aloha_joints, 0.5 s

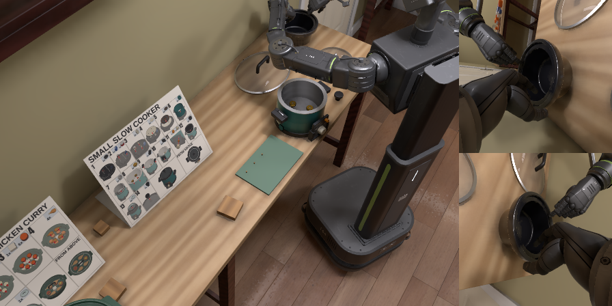R joints 87 25 -92 73 88 -48 -44, 652 -51 109, 40 -17 -90, 14 98 -13, 23, tips 13 14 104, 13 64 105, 6 36 63, -8 33 56, -18 32 50. L joints 76 29 -71 67 89 -61 -69, 665 113 110, 43 11 -90, 2 99 13, 23, tips 13 -14 105, 13 -64 105, 5 -37 63, -8 -34 55, -18 -33 50. Torso joints 734. Base. Camera -707 1144 1399, 53 -29 -80, -49 -87 0
[1.331, 0.504, -1.247, 1.170, 1.557, -1.068, -1.202, 0.29, 0.013, -0.014, 0.105, 0.013, -0.064, 0.105, 0.005, -0.037, 0.063, -0.008, -0.034, 0.055, -0.018, -0.033, 0.050, 1.524, 0.439, -1.613, 1.279, 1.544, -0.842, -0.762, 0.29, 0.013, 0.014, 0.104, 0.013, 0.064, 0.105, 0.006, 0.036, 0.063, -0.008, 0.033, 0.056, -0.018, 0.032, 0.050, 0.734, 0.000, 0.000, 0.000]

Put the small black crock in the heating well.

[1.282, 0.501, -1.246, 1.160, 1.545, -1.026, -1.235, 0.29, 0.013, -0.015, 0.105, 0.013, -0.064, 0.105, 0.005, -0.036, 0.063, -0.008, -0.034, 0.055, -0.017, -0.033, 0.050, 1.480, 0.433, -1.621, 1.268, 1.516, -0.805, -0.765, 0.28, 0.013, 0.014, 0.104, 0.013, 0.065, 0.105, 0.006, 0.036, 0.062, -0.009, 0.033, 0.056, -0.018, 0.032, 0.050, 0.734, 0.000, 0.000, 0.000]
